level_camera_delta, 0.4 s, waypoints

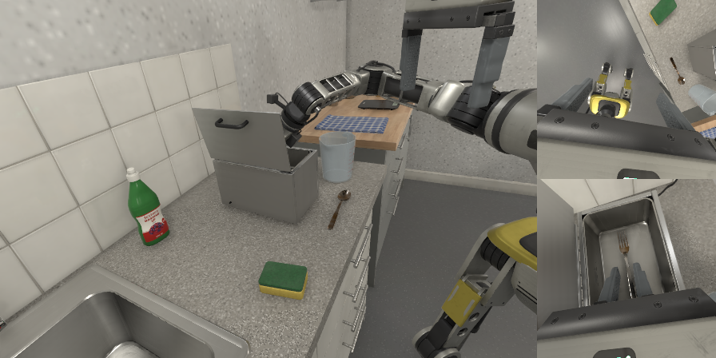R -39 331 767, -55 77 33, 52 1 86, 24. L 218 102 393, 0 100 0, -27 0 96, 110. Camera 504, -5 48 88, 99 11 0

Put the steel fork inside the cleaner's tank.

R527408509500500499540 L500500500
